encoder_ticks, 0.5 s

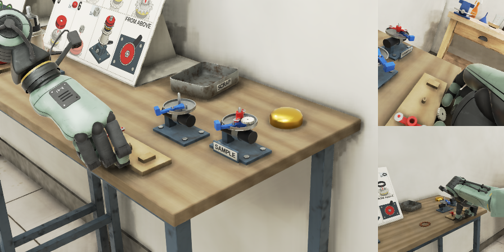R joints 27 -8 98 -39 -69 88, 414 -300 -2, 24 -12 -96, -23 -97 7, 16, tips 22 31 127, 23 82 130, 8 52 89, -13 49 79. Torso joints 737. Camera -194 -957 484, 70 56 -43, 61 -79 -5
2359,1962,3158,1609,1265,3050,16,22,31,127,23,82,130,8,52,89,-13,49,79,737

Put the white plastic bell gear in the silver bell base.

2358,1966,3142,1603,1273,3060,19,23,29,131,23,82,130,8,52,89,-13,49,79,736
